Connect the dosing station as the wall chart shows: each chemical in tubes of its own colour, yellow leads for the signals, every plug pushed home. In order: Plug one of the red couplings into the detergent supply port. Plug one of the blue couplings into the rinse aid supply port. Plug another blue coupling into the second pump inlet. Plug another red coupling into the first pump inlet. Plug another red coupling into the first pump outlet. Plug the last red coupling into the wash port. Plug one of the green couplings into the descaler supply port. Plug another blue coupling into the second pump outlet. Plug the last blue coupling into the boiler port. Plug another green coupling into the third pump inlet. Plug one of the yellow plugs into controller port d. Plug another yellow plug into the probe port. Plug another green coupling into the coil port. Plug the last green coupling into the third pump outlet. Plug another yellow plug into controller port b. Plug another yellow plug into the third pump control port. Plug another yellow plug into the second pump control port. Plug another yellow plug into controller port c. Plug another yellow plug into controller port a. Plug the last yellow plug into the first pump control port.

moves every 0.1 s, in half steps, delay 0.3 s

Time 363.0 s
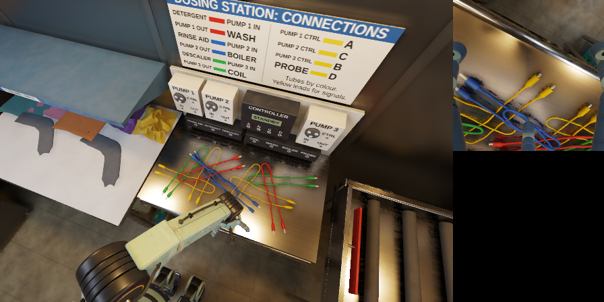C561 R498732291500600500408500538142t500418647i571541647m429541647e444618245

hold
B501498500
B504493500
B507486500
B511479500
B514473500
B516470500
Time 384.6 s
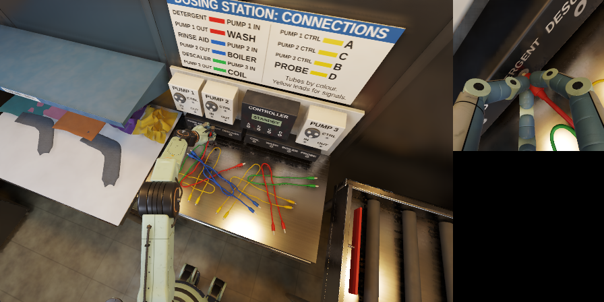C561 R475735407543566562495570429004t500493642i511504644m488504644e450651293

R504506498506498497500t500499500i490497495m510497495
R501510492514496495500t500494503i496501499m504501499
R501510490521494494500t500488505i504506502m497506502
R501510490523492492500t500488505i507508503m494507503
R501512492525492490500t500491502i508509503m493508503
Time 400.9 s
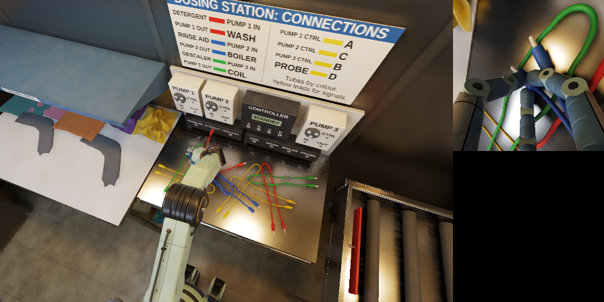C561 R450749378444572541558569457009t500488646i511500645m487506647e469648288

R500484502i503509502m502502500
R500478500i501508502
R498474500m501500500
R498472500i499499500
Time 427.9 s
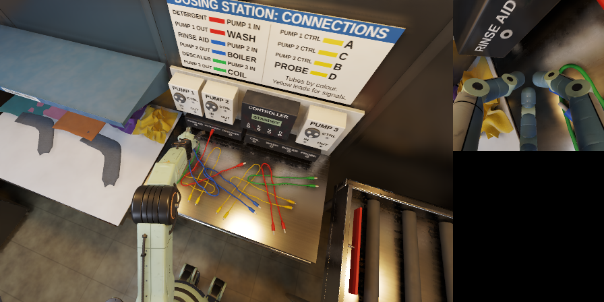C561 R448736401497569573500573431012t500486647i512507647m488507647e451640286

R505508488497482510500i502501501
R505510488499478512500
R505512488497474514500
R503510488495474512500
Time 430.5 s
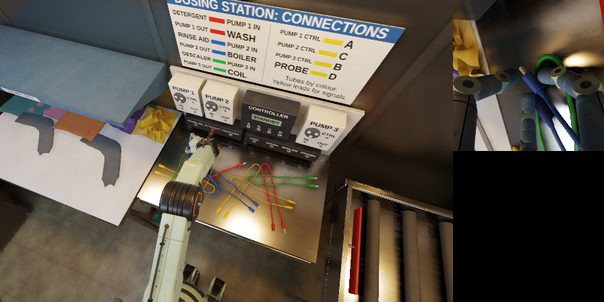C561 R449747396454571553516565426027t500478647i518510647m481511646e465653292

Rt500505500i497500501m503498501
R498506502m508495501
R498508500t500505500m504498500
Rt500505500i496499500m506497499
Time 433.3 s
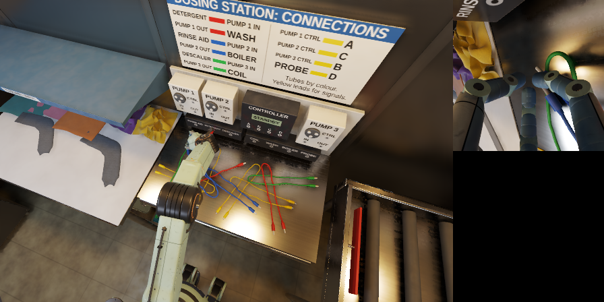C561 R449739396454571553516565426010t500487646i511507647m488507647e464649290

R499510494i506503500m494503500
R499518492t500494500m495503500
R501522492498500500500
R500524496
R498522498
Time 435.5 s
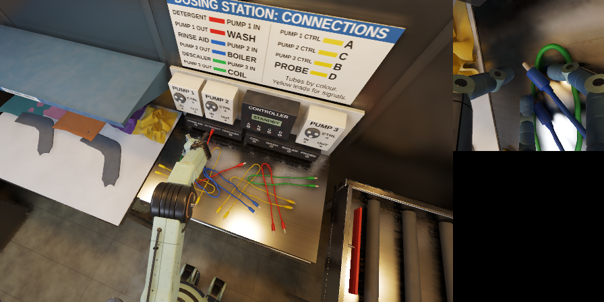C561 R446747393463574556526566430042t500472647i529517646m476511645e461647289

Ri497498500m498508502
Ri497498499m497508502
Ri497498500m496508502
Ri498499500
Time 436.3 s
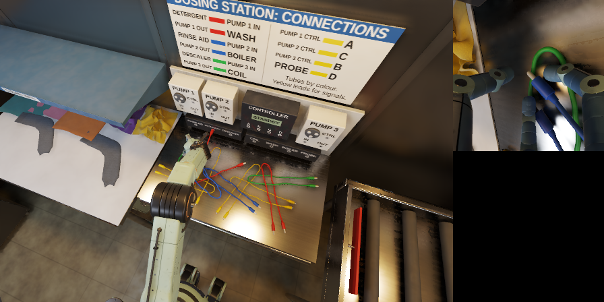C561 R446747393463574556526566430041t500472647i525514647m475515647e461647289

R500498498502500498500m505497500
R502494498504498496500t500505500i495497500m505497500
R504492494506496497500i497498499m503498499
R509496491508496497500t500505498i494496497m506496497
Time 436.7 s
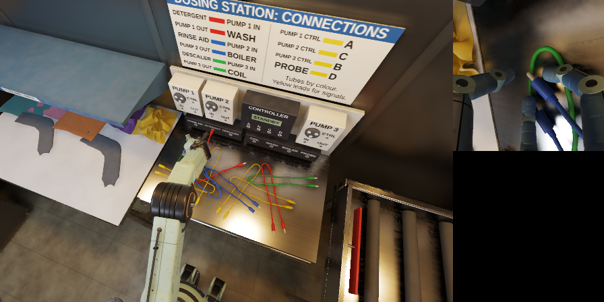C561 R446747393463574556526566430036t500475647i522513647m476514647e460647289

R511506489508498497500t500501500i499500500m502498500
R509512493i501501501
R504514494502498498500
R502512496m499501500
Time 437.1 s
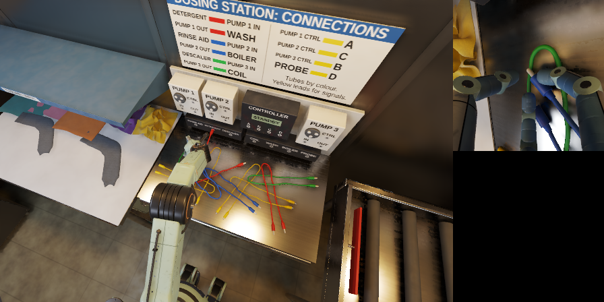C561 R447746392464572559530569434024t500480646i517509645m482511646e461645288

R500514498500500500500m499504500
R500514500m498506501
Rm497507502
Rm496509503
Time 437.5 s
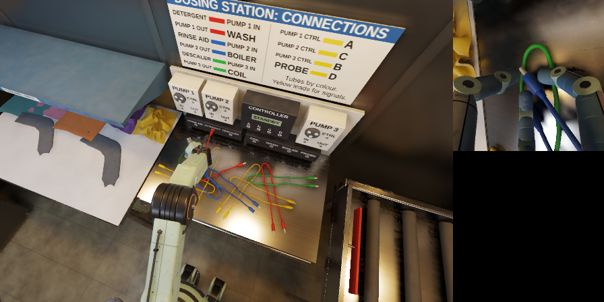C561 R448748390464571560531570435024t500479646i518510647m483505645e462646288

Ri502503501m495510503
Ri502504501m494511504
Rt500505500i496500501m502506503
R496510500m503504502
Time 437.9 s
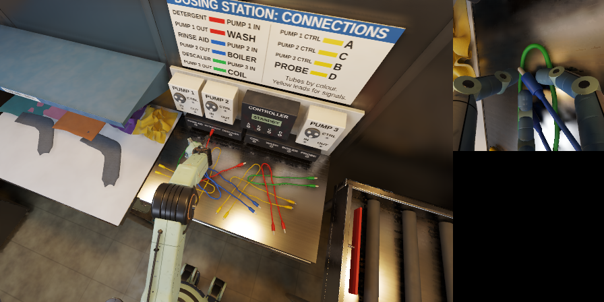C561 R449748390464571560530570435022t500479647i517508646m484505645e462646288

R496510498t500505500i496499500m504503501
Rt500502499i496499498m503501499
R496506500t500504498i493498497m505500498
Rm506498498
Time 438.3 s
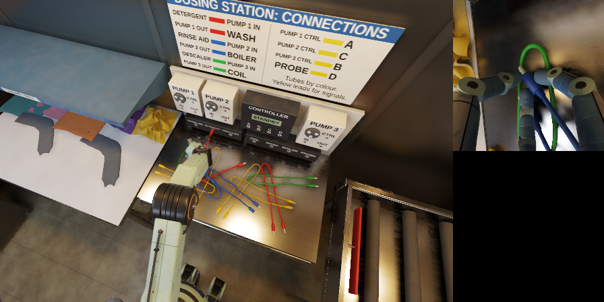C561 R449748390464571560530570435016t500483647i515507647m487505646e462646288

Rt500503499
hold
hold
hold
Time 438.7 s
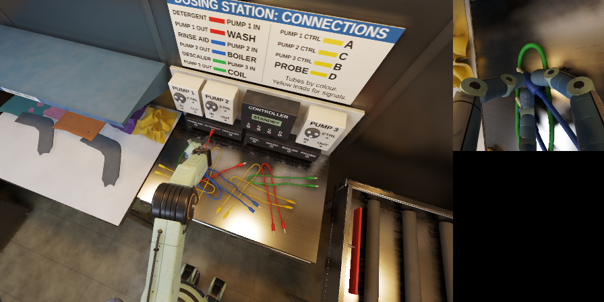C561 R449749390464571560531570435011t500487645i514504645m487505646e462646288

R498496500
R498490500
R498486504t500497502i499504501m500503500
R497482508
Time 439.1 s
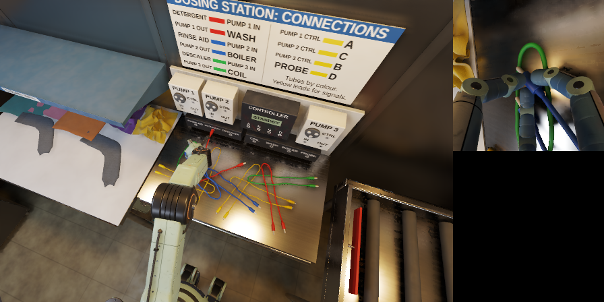C561 R448749390464571560531570435011t500488645i514504645m487505646e462646288

R495482516i498504501m500503500
R490482523m501502500
R486486527
R486488527
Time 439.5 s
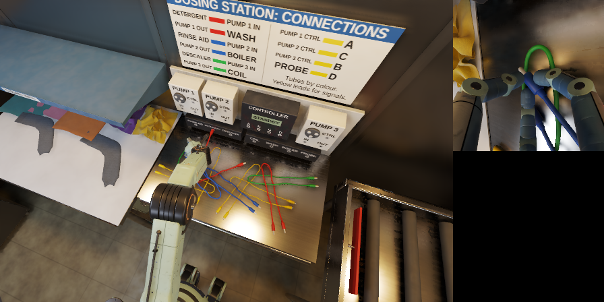C561 R448745391464571560531570435015t500485646i514508647m486508647e461645287

R488492523i497499499
R491496515i497498499m502499499
R495498508
Ri497498499m503498499
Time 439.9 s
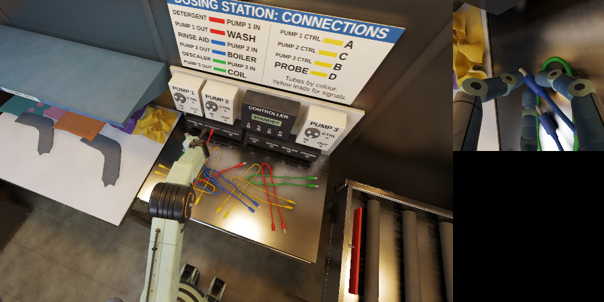C561 R445742397464572560531570435016t500485647i514510648m486509647e460646289

Ri497498499
R500500500
Ri497498498
Rm503499499
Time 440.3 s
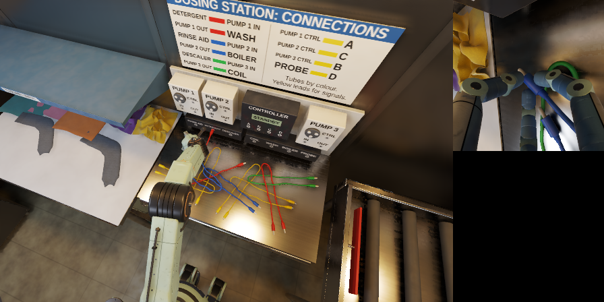C561 R444742398464572560530570435015t500485647i513508647m486508647e459647290

Rm504499499
hold
hold
Rt500501500
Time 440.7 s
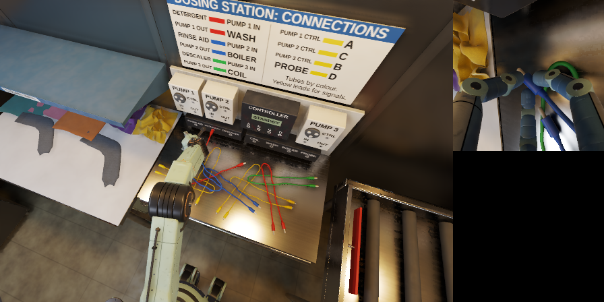C561 R444742398464571560530570435014t500485647i513507647m486508647e459647290

Rt500503499i495498498m505497498
Rt500504498i493497497m507496496
hold
Rt500502499i494498497
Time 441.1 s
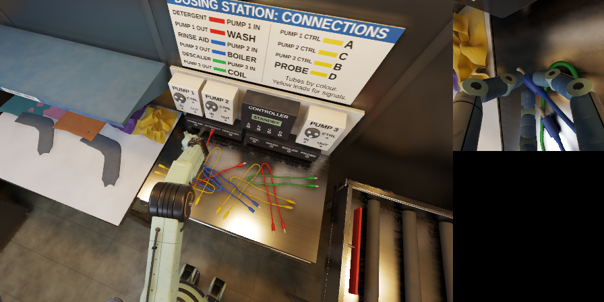C561 R444742398464571560530570435014t500485647i513507647m487507647e459647290

hold
Rm506499498
hold
R500498502502504500500
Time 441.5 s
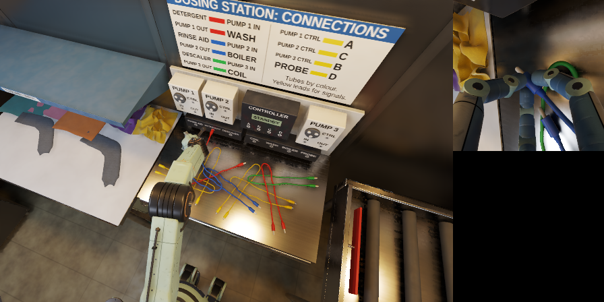C561 R444742398464571560530570435009t500489645i513505646m487505646e459647290

R500496502506510501500
R498492500508516499500
R498490500508520497500
R500488502507526493500
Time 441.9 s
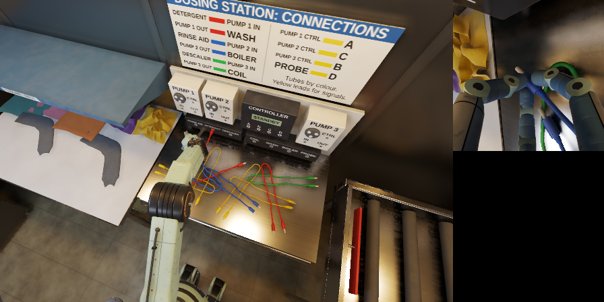C561 R444742398465571562529571435009t500489645i513505646m487505646e459647290

R501486506503530488500
R501488508499532488500
R503486510499534488500
R503488512501534486500
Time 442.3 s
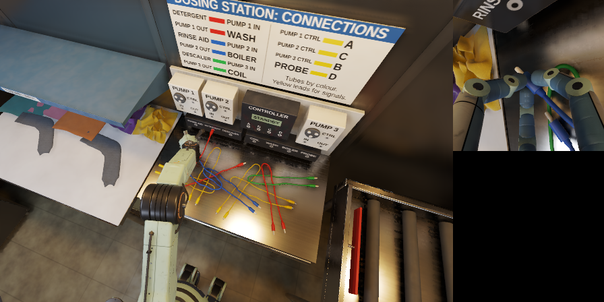C561 R445739399480568570521573435009t500489645i513505646m487505646e456643287

R505490514503534486500
R506490519503536486500
R506490521499534488500m505499498
R504492518495532492500t500501500
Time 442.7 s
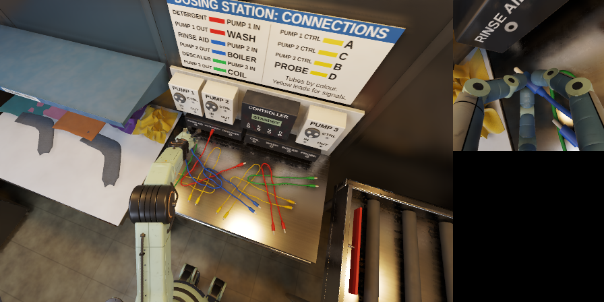C561 R446737401504569572511572431009t500489645i513505646m488505646e449641286

R505494516492530497500t500497502i504502503m497502502
R505494516490526503500t500497502m496503503
R503496514489520507500i503502502m496502502
R503496514491514507500
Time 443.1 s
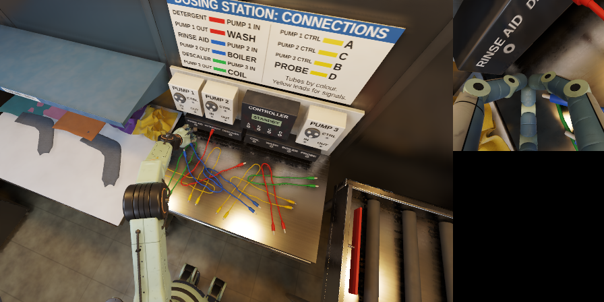C561 R448735405526569567498570429002t500490645i508504644m493504644e443645289

R503496512496508506500
R503500508498506504500
hold
hold
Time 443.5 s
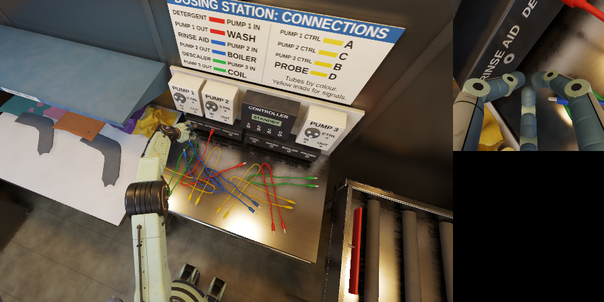C561 R449734408531575558485564425010t500487647i511506646m489506647e441651292

R500498498t500499500i501501500m499501500
R497490492502502504500t500491500i508505500m492505500
R495482486503508512500
R495482486504522526500
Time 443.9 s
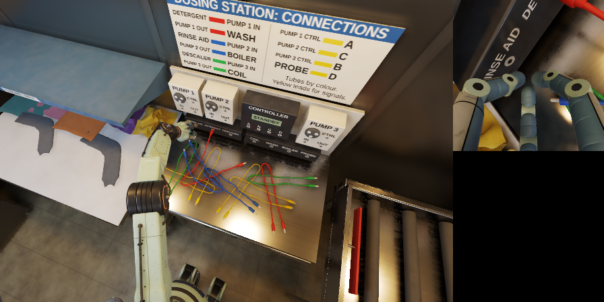C561 R450734409531576557483564425010t500487647i511506646m489506647e441653293

R497488488506536543500t500498500
R499488488508546553500
R499488486507552559500
R499488486507556563500
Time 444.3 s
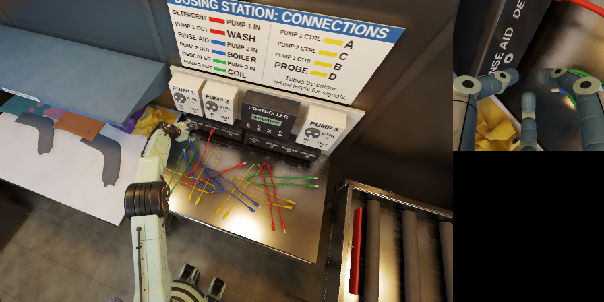C561 R448731406527578556465562430027t500478647i519511646m482511647e442649291

R499490488505556563500
R503492488503558562500
R503492488503556562500
R503496488501556560500
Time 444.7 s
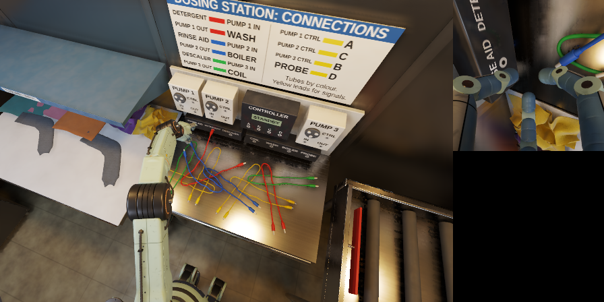C561 R448729403512584553418538457028t500478647i519511647m481511647e446645289

R501498488497558560500
R503500488495560562500
R503502490495558562500
R505504490493558560500
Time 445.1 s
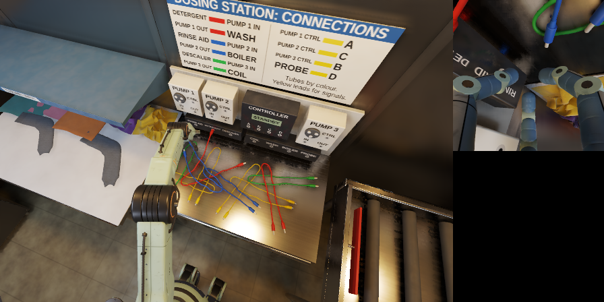C561 R448728400496585553400495499028t500478647i519511647m481511647e450642287

R503506490491558557500
R503508492491558557500
R503510494489558557500
R504512494487558557500
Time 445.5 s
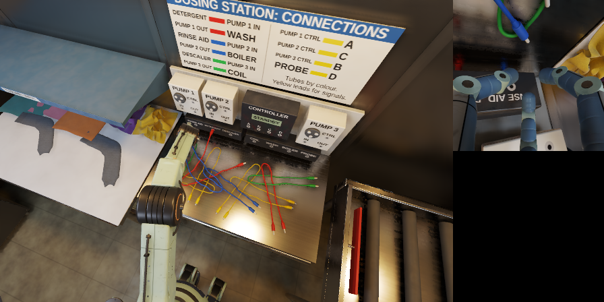C561 R448728398481582554423454543028t500478647i519511647m481511647e455640285

R503514494487558559500
R501516494485558559500
R503516494485558557500
R502518496485556555500
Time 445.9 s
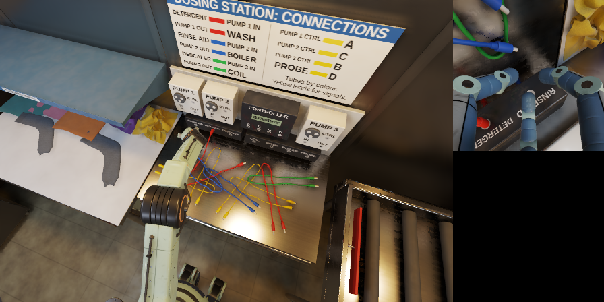C561 R449730397472576558475436572028t500478647i519511647m481511647e458640285

R500520496486552551500
R500520496486546543500
R502518498487536533500
R500522498492520519500
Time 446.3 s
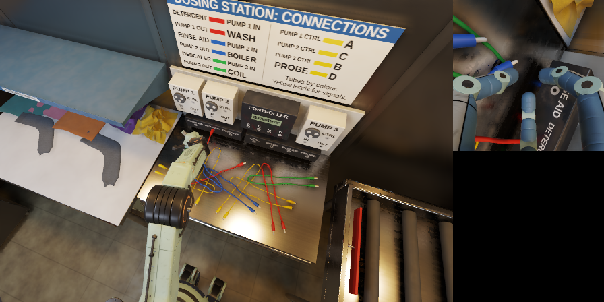C561 R449734396467570564535447577028t500478647i519511647m481511647e460640285

R500524500496506506500
R500516500498500502500
hold
hold
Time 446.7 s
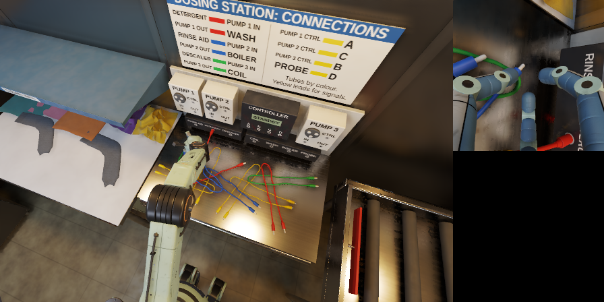C561 R449739395467568566561463570028t500478647i519511647m481511647e460642286

hold
R498506504
R496514506502500500500
R496522506502502500500
R497524506502502500500
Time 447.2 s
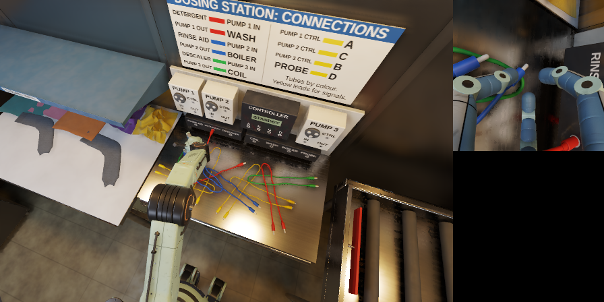C561 R449740395467568565561463570028t500478647i519511647m481511647e461643287

R498522504502502502500
R498520502
R500516502
R500512502
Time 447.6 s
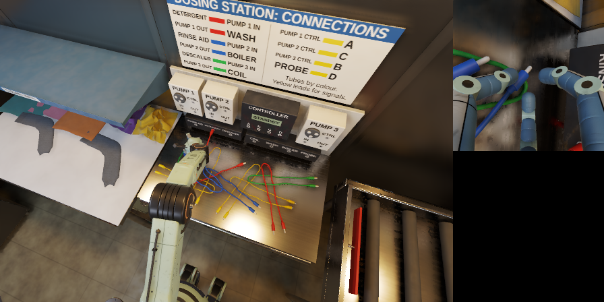C561 R448744396467567566562463569028t500478647i519511647m481511647e460646289

R500506500
hold
hold
hold
